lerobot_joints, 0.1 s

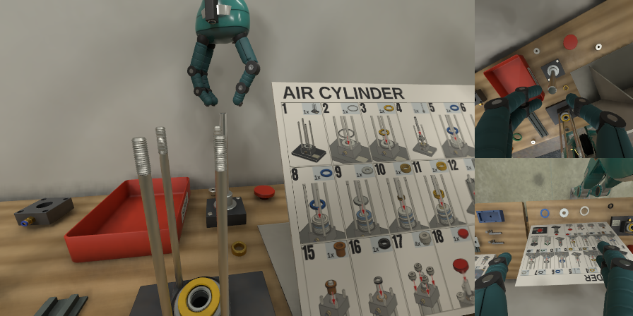R joints 17 143 -3 105 -37 85 102, 309 -393 356, 0 0 -100, 0 100 0, 126, tips 0 -75 146, 12 74 147, -12 74 147. L joints 117 17 -89 42 -65 93 -71, 540 -41 248, 0 0 -100, -50 -87 0, 36, tips 0 27 145, 12 -26 146, -12 -26 146. Torso joints 487. Base. Head -9 17. Camera 201 -14 240, 94 -14 -30, -15 -99 0
{"right_j1.pos": 16.5, "right_j2.pos": 143.4, "right_j3.pos": -2.7, "right_j4.pos": 105.1, "right_j5.pos": -36.7, "right_j6.pos": 85.1, "right_j7.pos": 101.7, "right_grip.pos": 100, "right_thumb_x.pos": 0.0, "right_thumb_y.pos": -74.9, "right_thumb_z.pos": 145.6, "right_index_x.pos": 11.5, "right_index_y.pos": 73.6, "right_index_z.pos": 146.7, "right_middle_x.pos": -11.5, "right_middle_y.pos": 73.6, "right_middle_z.pos": 146.7, "left_j1.pos": 116.9, "left_j2.pos": 17.2, "left_j3.pos": -88.5, "left_j4.pos": 42.5, "left_j5.pos": -65.2, "left_j6.pos": 93.4, "left_j7.pos": -71.4, "left_grip.pos": 28, "left_thumb_x.pos": 0.0, "left_thumb_y.pos": 27.1, "left_thumb_z.pos": 145.1, "left_index_x.pos": 11.5, "left_index_y.pos": -26.0, "left_index_z.pos": 146.2, "left_middle_x.pos": -11.5, "left_middle_y.pos": -25.6, "left_middle_z.pos": 146.4, "t1.pos": 487.0, "forward.pos": 0.0, "left.pos": 0.0, "turn_left.pos": 0.0, "pan.pos": -8.7, "tilt.pos": 17.2}

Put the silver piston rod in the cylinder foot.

{"right_j1.pos": 16.5, "right_j2.pos": 143.4, "right_j3.pos": -2.6, "right_j4.pos": 105.1, "right_j5.pos": -36.7, "right_j6.pos": 85.1, "right_j7.pos": 101.7, "right_grip.pos": 100, "right_thumb_x.pos": 0.0, "right_thumb_y.pos": -74.9, "right_thumb_z.pos": 145.6, "right_index_x.pos": 11.5, "right_index_y.pos": 73.6, "right_index_z.pos": 146.8, "right_middle_x.pos": -11.5, "right_middle_y.pos": 73.6, "right_middle_z.pos": 146.8, "left_j1.pos": 116.2, "left_j2.pos": 17.6, "left_j3.pos": -88.8, "left_j4.pos": 43.7, "left_j5.pos": -65.7, "left_j6.pos": 92.2, "left_j7.pos": -70.9, "left_grip.pos": 29, "left_thumb_x.pos": 0.0, "left_thumb_y.pos": 26.6, "left_thumb_z.pos": 145.2, "left_index_x.pos": 11.5, "left_index_y.pos": -26.3, "left_index_z.pos": 146.3, "left_middle_x.pos": -11.5, "left_middle_y.pos": -26.0, "left_middle_z.pos": 146.5, "t1.pos": 487.0, "forward.pos": 0.0, "left.pos": 0.1, "turn_left.pos": 0.0, "pan.pos": -8.7, "tilt.pos": 17.2}
